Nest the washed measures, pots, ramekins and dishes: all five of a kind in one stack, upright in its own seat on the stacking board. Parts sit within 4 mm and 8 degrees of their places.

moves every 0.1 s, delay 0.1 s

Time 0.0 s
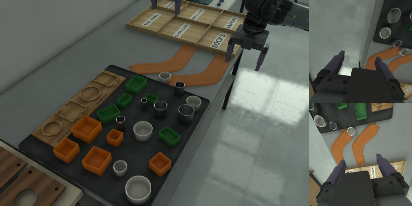C546 R509617492500600500413500549094e494508553 L576635427500600500413500549094e656611454

hold
B499498503
B498494510
B496487520
B493480531
B491474541
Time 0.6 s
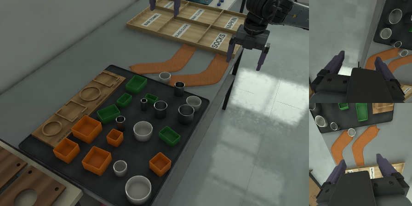C546 R507617490500600500411500545094e491508551 L577635427500600500411500545094e656611457

B490469549
B489464556
B488459563
B487456569
B486453573
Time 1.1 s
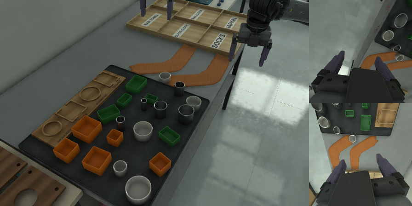C546 R499617478500600500403500525094e471508535 L580635432500600500403500525094e651611476

B485451576
B485450578
B486450578
B486451577
B486453574
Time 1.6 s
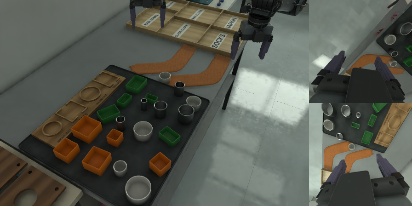C546 R492617460500600500400500496094e449508506 L583635439500600500400500495094e638611502

B487455570
B488459565
B489463559
B489467552
B491472543
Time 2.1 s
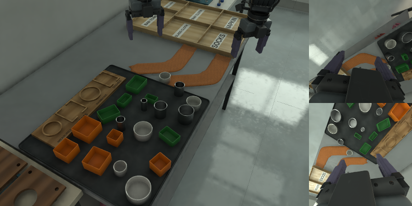C546 R490617442500600500404500471094e437508475 L584635445500600500404500470094e621611521

B493478534
B495485524
B497492515
hold
hold
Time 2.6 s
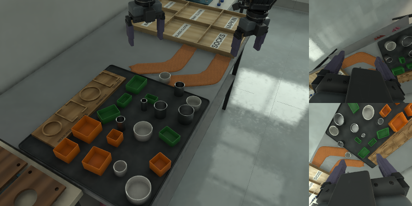C546 R491617435500600500408500461094e434508460 L584635447500600500408500461094e611611528

hold
hold
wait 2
R502501498499500499500
R505502496498499498500
R509502493497498497500e496510501
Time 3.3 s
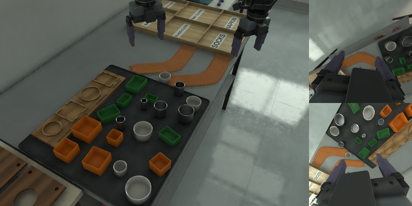C546 R492617435501600499408500461094e434508461 L584635447500600500408500461094e612611528

R512503490495498495500
R514504488494498494500
R516504486493497493500e491520506
R519503482491497492500e491527507
R520502480489498492500e491529508
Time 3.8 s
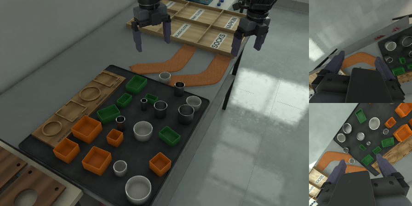C546 R498619429511599490410505457094e431516462 L584635447500600500408500461094e611611528

R521500477488498492500e491532509
R521498474487499492500e492535512
R519498473486501492500e493538513
R516496472485502493500e494540515
R513494470485504493500e497543517
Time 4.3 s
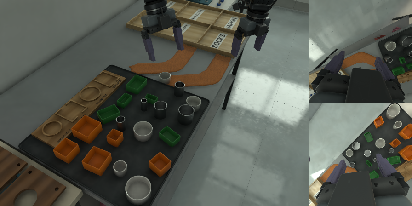C546 R509619416526591468412509453094e427534468 L584635447500600500408500461094e611611528

R509493470485506494500e499544519
R503493470485507496500e502546521
R497493471486509498500e505547522
R491495474487512499500e508547524
R485497477489514500500e512546526
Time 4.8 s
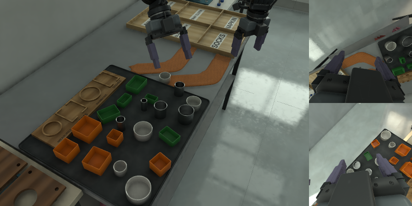C546 R513615400528576442408505462094e427558478 L584635447500600500408500461094e611611528

R478501482492515502500e515545527
R473505486494516503500e519544528
R470510493497517504500e522543529
R468514500500518504500e525539530
R468518506503518504500e528536529
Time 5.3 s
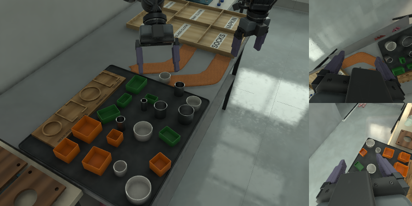C546 R500617391506568427401497489094e436583493 L584635447500600500408500461094e611611528

R469521511506517504500e531533527
R472522514508517503500e533530525
R476522514508516500500e534526522
R481522514508515498500e534523518
R485522514509513497500e535520515
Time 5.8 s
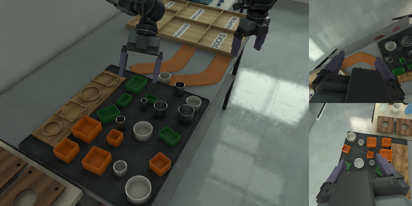C546 R484628396480576438403492521094e454601508 L584635447500600500408500461094e611611528

R490523516510512495500e536517512
R495525518510511494500e534514511
R499525520511509494500e532512510
R503524522511507494500e531510509
R507523522510506494500e528507507
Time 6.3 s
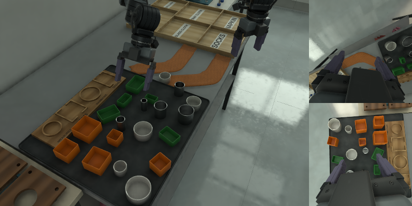C546 R479642406477588459408495540094e475611515 L584635447500600500408500461094e611611528

R508521520509505494500e525505506
R509518518509504493500e524504506
R510516517508503493500e521503505
R510513515506502495500e516502504
R508509511505502496500
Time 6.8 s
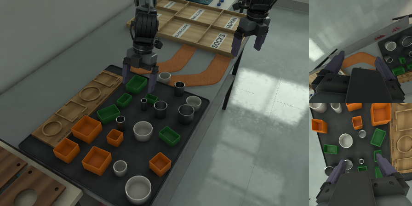C546 R484653417486596477412499547094e490614519 L584635447500600500408500461094e611611528

R506507508504501497500
R505504505502501498500
hold
hold
hold
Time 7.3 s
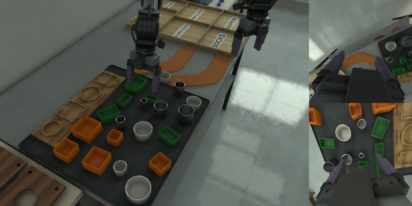C546 R487656421491598482413500549094e495614520 L584635447500600500408500461094e611611528

hold
R500507500500500500460
R500515501500500501460
R500523502500500501460
R499528502500500500460
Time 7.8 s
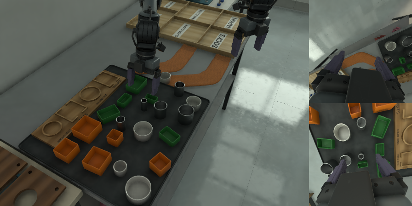C546 R487660421490598483413500549083e494614521 L584635447500600500408500461094e611611528

R500524501500500499460
R501515500499500500473
R501506499
hold
hold
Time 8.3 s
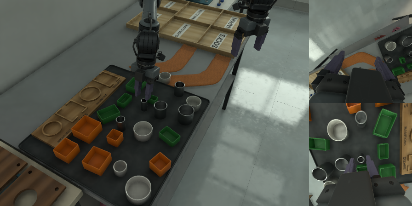C546 R487669421490598482413500549035e493614522 L584635447500600500408500461094e611611528

R500500500
hold
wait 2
R501505500
R501510499501500499500
R500512499
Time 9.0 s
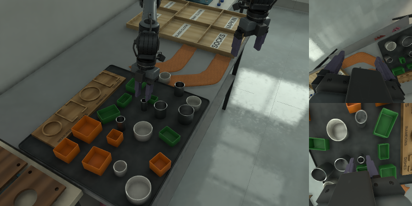C546 R487671421490598482413500549035e493614522 L584635447500600500408500461094e611611528

R500512499500500500500
R500510499
R500506499
R500502499
hold
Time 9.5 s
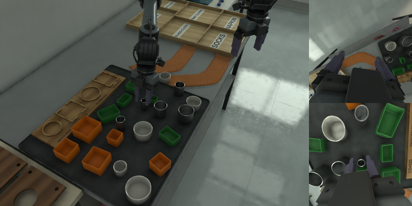C546 R487676421490598483413500549035e494614520 L584635447500600500408500461094e611611528

hold
R500500500500500500484
hold
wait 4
R500499500500500500492
R500490500
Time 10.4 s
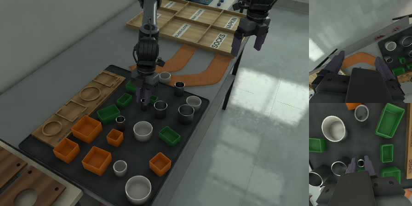C546 R487676421490598483413500549025e494614520 L584635447500600500408500461094e611611528

R499479498499499500500
R492469490497496501500
R483465480496494503500
R475471471494491504500
R470480466492489504500
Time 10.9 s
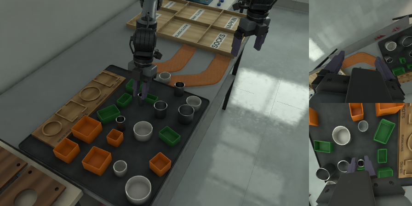C546 R484664416490597478410500544025e494615518 L584635447500600500408500461094e611611528

R471490466491489503500
R474497468491490503500
R481502477493493502500
R488505486496495502500
R495504494498497501500
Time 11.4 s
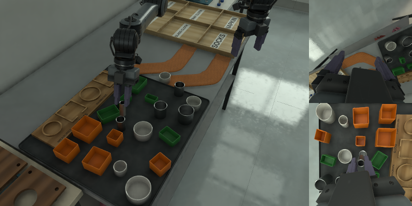C546 R469659399490592462404501527025e499616507 L584635447500600500408500461094e611611528

hold
hold
hold
R499504501
R498508501
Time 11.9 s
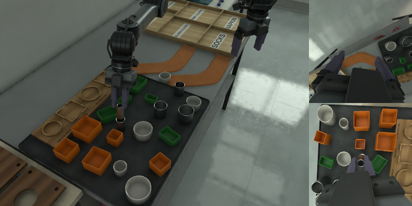C546 R468660398490591460403500524025e499616506 L584635447500600500408500461094e611611528

R499508501
R500506500
R500503500
R500501501
R500501500503501499500
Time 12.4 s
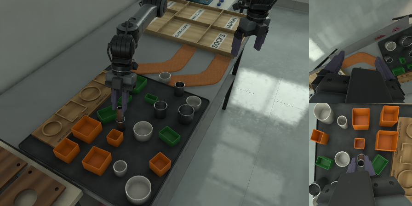C546 R468663398490591461403500524025e498616506 L584635447500600500408500461094e611611528

R499502498507501498500
R498502495510500498500
R499502495511500497500
R499503496510500497500
R499505497508500498500
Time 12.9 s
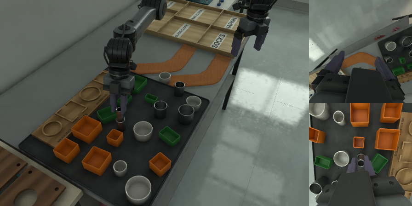C546 R467664397493596473403500525025e497615498 L584635447500600500408500461094e611611528

R499510499505500499500
R499514500
R500517502
R500517502
R501513501
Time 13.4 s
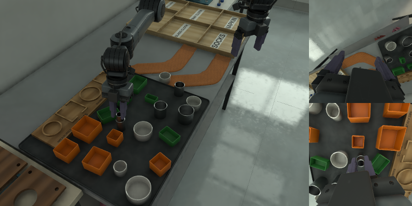C546 R467670396495598481403500525025e495614493 L584635447500600500408500461094e611611528

R501507499
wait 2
R500500500
hold
R500500500500500500519
hold
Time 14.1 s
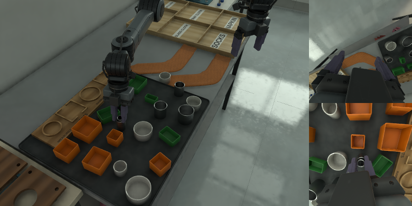C546 R467674396495598481403500525025e495614493 L584635447500600500408500461094e611611528

hold
hold
hold
hold
R500501500
R500504501
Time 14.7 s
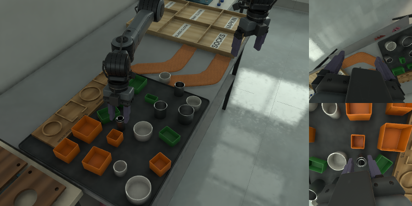C546 R467674396495598481403500525044e495614493 L584635447500600500408500461094e611611528

R501506502
hold
hold
R500500500
hold
R500501500500500500483
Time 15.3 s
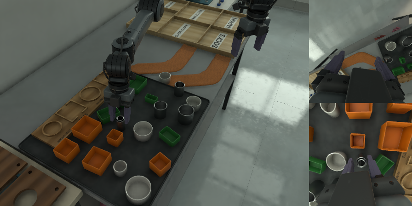C546 R467676397495598481403500525044e494614494 L584635447500600500408500461094e611611528

hold
hold
hold
hold
hold
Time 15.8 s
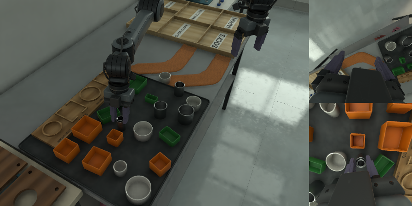C546 R467676396495598481403500525034e494614494 L584635447500600500408500461094e611611528

R500498500
R500489501500500500492
R502479503
R512471510501500500500
R524468518502500499500
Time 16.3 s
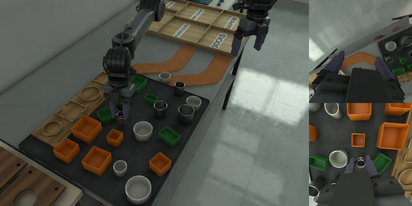C546 R468670398495598481403500525033e496614494 L584635447500600500408500461094e611611528

R532473523503500499500
R535480526504500499500
R535487530504500499500
R536493532504499499500
R538498531504500499500
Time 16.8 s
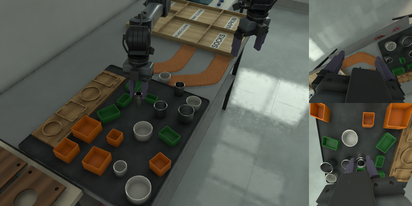C546 R486658412496599486403500525033e502616506 L584635447500600500408500461094e611611528

R539499528504500499500
R538500528504500499500
R538501531504500499500
R537501532503500498500
R537501530503500498500
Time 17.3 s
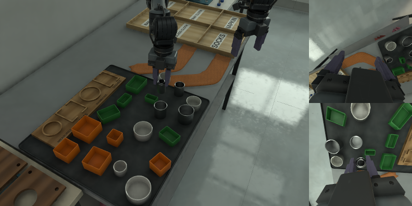C546 R507657429498600493403499525033e501615520 L584635447500600500408500461094e611611528

R535502528504500499500
R531503525504500499500e497497512
R522505518e500498509
R515506512
R506504506
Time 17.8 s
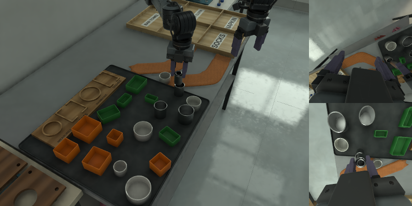C546 R523659442499600498403500525033e498613529 L584635447500600500408500461094e611611528

R501501501
hold
R501499499501500500500
R500500500
R500500500
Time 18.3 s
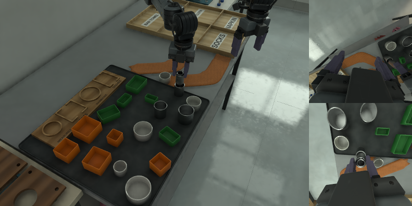C546 R524660443500600499403500525033e498613529 L584635447500600500408500461094e611611528

hold
R500503500
R501507500
R502508500
R501506500
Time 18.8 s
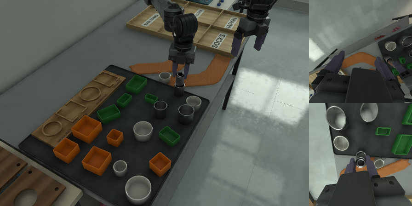C546 R524662443499600499403500525033e497613529 L584635447500600500408500461094e611611528

R500503499
R500502499499500500500
R501501500498500500500
R501501501496500501500
R500500502495500502500
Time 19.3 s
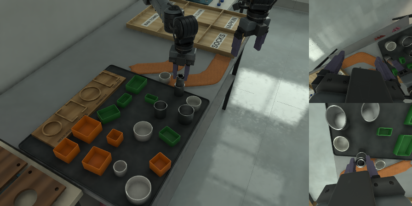C546 R525663443499600496403500525033e496613529 L584635447500600500408500461094e611611528

R500500502494500501500
R501501502493499501500
R501503502493499501500
R500502502494500501500
R501503503495500501500
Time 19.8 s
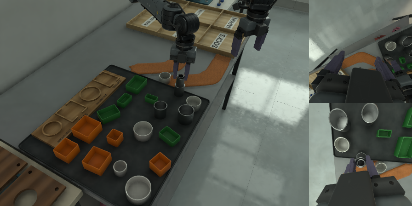C546 R525664444496599484403500524033e480610529 L584635447500600500408500461094e611611528

R502508503
R501514501
R501517500
R500517500
R499512500
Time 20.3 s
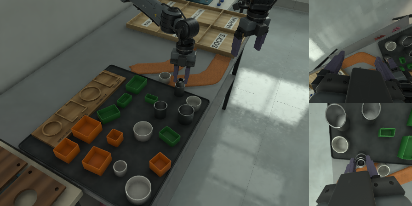C546 R525671444495598481403500524033e471608525 L584635447500600500408500461094e611611528

R499507500
R500504500
hold
hold
R500499500500500500518
hold
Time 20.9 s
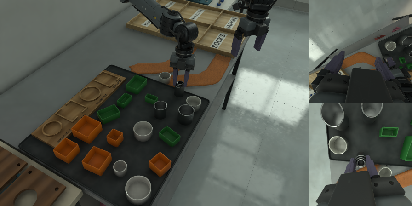C546 R525674444496598481403500524033e470608524 L584635447500600500408500461094e611611528

hold
hold
hold
hold
R500501500
R499504499
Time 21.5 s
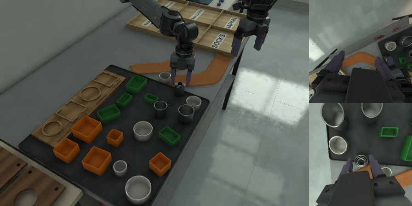C546 R525674444496598481403500524051e470608524 L584635447500600500408500461094e611611528

R499506498
R500505499
R500502500
hold
hold
R500500500500500500484
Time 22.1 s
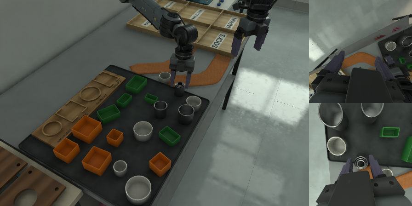C546 R525676444496598481403500524051e470608523 L584635447500600500408500461094e611611528

hold
hold
hold
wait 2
R500498500
R499490499500500500492
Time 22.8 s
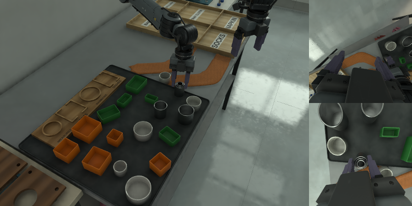C546 R525676444495598481403500524042e470608523 L584635447500600500408500461094e611611528

R498481497499500500500
R494472492
R489466485498500501500
R483470476496500501500
R478479469495500502500
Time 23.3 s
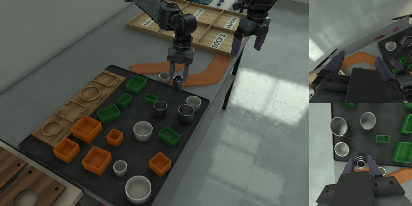C546 R521662439495597478403501524042e474609527 L584635447500600500408500461094e611611528

R476487466495500502500
R477492464495500501500
R478497465495501501500
R480499469495501502500
R484502476
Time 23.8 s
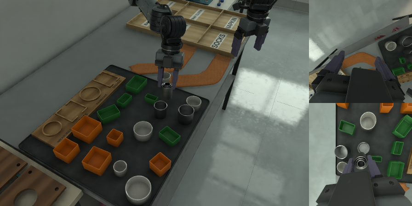C546 R509657420493595470403501525042e481612522 L584635447500600500408500461094e611611528

R490504485498500500500
R497503493
hold
hold
hold
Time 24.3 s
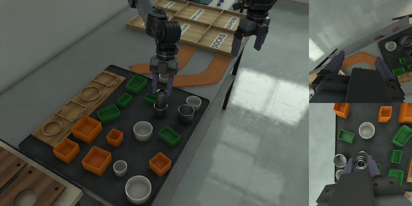C546 R505659414492594467403501525042e482613518 L584635447500600500408500461094e612611528

R500500500
R499501500
hold
R499500501
hold
hold
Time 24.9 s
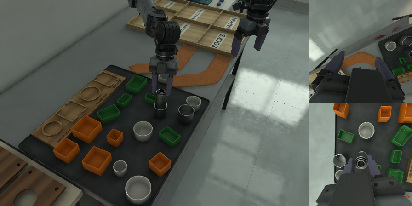C546 R505659415492594467403501525042e482613519 L584635447500600500408500461094e611611528

R500502500
R500505501
R500507502
R500506502
R500503501
